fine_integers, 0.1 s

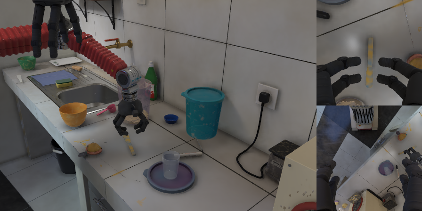R 465 81 504, 0 0 -100, 0 100 0, 126, tips 18 -74 147, 18 74 147, -18 74 147, -18 -74 147. L 554 413 79, 1 0 -100, -91 -42 -1, 29, tips 18 23 131, 18 -22 131, -18 -22 131, -18 22 131. Camera 771 -553 654, -10 90 -42, 99 12 1
46459,8070,50442,16,-31400,8,12610,1842,-7383,14668,1842,7365,14673,-1842,7365,14673,-1842,-7364,14673,55362,41276,7858,-26411,16957,-116,2932,1808,2326,13068,1842,-2205,13068,-1842,-2232,13073,-1842,2226,13065

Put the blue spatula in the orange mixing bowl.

46442,8068,50450,13,-31409,8,12610,1842,-7381,14669,1842,7362,14675,-1842,7362,14675,-1842,-7362,14675,55345,41334,7599,-26410,16958,-115,2824,1810,2301,13062,1842,-2190,13075,-1842,-2217,13081,-1842,2211,13072
